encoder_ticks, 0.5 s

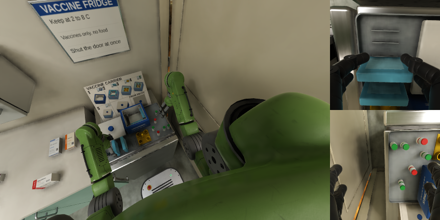R joints 8 -28 84 62 107 162 9, 445 -250 1055, 0 0 -100, 0 100 0, 126, tips 18 -74 147, 18 74 147, -18 74 147, -18 -74 147. L joints 0 -16 39 88 124 143 -57, 430 198 929, 0 0 -100, 100 0 0, 47, tips 18 31 147, 18 -32 147, -18 -61 147, -18 58 147. Torso joints 825. Base. Camera 97 -32 1660, 50 -25 -83, -44 -90 0
2141,1728,3002,2752,3271,3893,2154,126,18,-74,147,18,74,147,-18,74,147,-18,-74,147,2050,1861,2491,3050,3455,3679,1404,47,18,31,147,18,-32,147,-18,-61,147,-18,58,147,825,0,0,2048

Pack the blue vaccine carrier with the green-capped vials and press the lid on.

2141,1728,3002,2752,3271,3893,2154,126,18,-74,147,18,74,147,-18,74,147,-18,-74,147,2049,1863,2479,3054,3467,3665,1416,46,18,30,147,18,-32,147,-18,-53,147,-18,50,147,825,0,0,2048
